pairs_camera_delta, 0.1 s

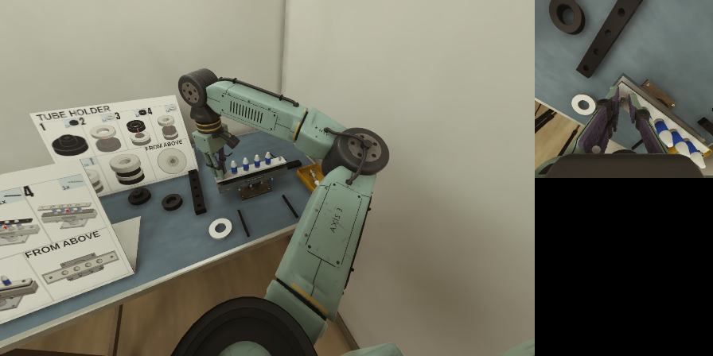R -151 -23 570, 0 73 68, 47 -60 65, 15. Base. Head -16 43. Camera 493, 0 -73 -68

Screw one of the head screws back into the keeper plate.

position x=-1 y=+0 z=+0 rotation rx=+0.0 ry=-22.3 rz=-20.8
